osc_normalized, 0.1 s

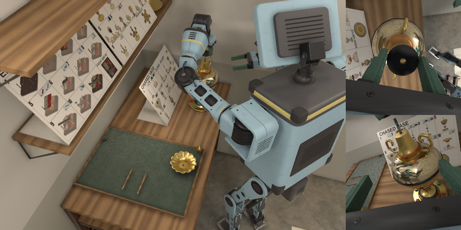R 462 -96 324, 53 81 -25, 79 -58 -20, 110. L 555 32 393, 10 -27 -96, -93 -36 0, 50. Base. Camera -439 818 1274, 58 -34 -74, -51 -86 -1

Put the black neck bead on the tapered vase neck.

[0.000, 0.000, 0.000, 0.000, 0.000, 0.000, -0.99, 0.003, -0.002, -0.002, 0.000, 0.000, 0.000, 0.27, 0.000, 0.000, 0.000]
